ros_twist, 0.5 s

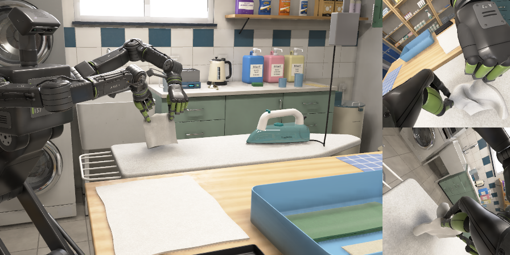R 426 205 128, 28 28 -92, -69 72 1, 0, tips 15 43 126, 16 57 127, 6 45 63, -10 43 56, -22 42 51. L 498 276 125, -7 -7 -99, -73 68 1, 1, tips 14 -27 124, 18 -41 122, 7 -45 63, -10 -43 56, -22 -42 51. Camera 1248 -1046 462, -44 87 -24, 89 45 1

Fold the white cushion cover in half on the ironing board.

right_twist: {linear: {x: -0.031, y: 0.029, z: 0.000}, angular: {x: -0.01, y: -0.01, z: 0.03}}
right_gripper: {position: 0.000}
right_thumb: {thumb_x: 0.000, thumb_y: 0.000, thumb_z: 0.000}
right_index: {index_x: 0.000, index_y: 0.000, index_z: 0.000}
right_middle: {middle_x: 0.000, middle_y: 0.000, middle_z: 0.000}
right_ring: {ring_x: 0.000, ring_y: 0.000, ring_z: 0.000}
right_little: {little_x: 0.000, little_y: 0.000, little_z: 0.000}
left_twist: {linear: {x: -0.034, y: 0.030, z: 0.000}, angular: {x: -0.04, y: 0.03, z: 0.00}}
left_gripper: {position: 0.000}
left_thumb: {thumb_x: 0.000, thumb_y: 0.000, thumb_z: 0.000}
left_index: {index_x: 0.000, index_y: 0.000, index_z: 0.000}
left_middle: {middle_x: 0.000, middle_y: 0.000, middle_z: 0.000}
left_ring: {ring_x: 0.000, ring_y: 0.000, ring_z: 0.000}
left_little: {little_x: 0.000, little_y: 0.000, little_z: 0.000}
